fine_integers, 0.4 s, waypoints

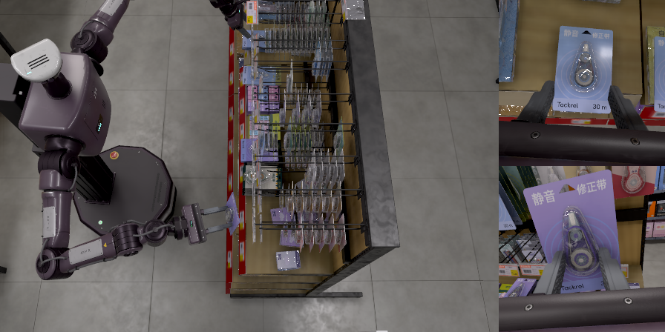R 614 -356 1216, 92 35 -18, 33 -94 -11, 40. L 613 550 939, 55 1 -84, 4 -100 1, 64. Base. Camera 689 -689 2490, -1 37 -93, 100 8 2
61438,-35579,121611,-21904,-2725,-17863,3982,61258,55010,93932,-30105,-608,-8957,6434,0,0,0

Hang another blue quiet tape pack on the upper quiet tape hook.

61333,-35611,121665,-21877,-2723,-17871,3335,64663,54710,89414,-29886,-1310,-8804,6434,0,-7,0
